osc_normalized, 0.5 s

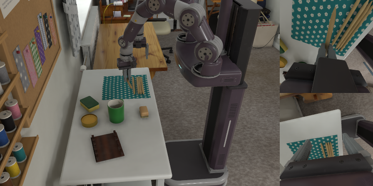R 341 -258 111, -1 0 -100, -100 1 1, 94. L 420 -32 91, 1 1 -100, -97 -22 -1, 10. Base. Camera 434 1219 833, -6 -83 -56, -100 7 -1

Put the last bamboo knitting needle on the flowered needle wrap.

[0.000, -0.002, 0.000, 0.000, 0.000, 0.000, -1.00, -0.072, -0.367, -0.333, -0.005, -0.005, -0.332, 0.99, 0.000, 0.000, 0.000]
